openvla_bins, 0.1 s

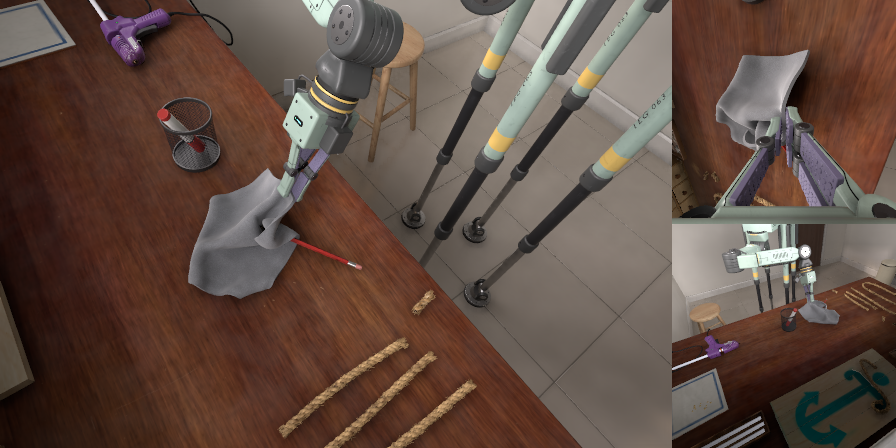R -71 -60 615, -43 68 60, 69 -18 70, 4. Camera 1312, 10 -53 -84

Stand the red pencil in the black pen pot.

133 128 133 128 128 128 14
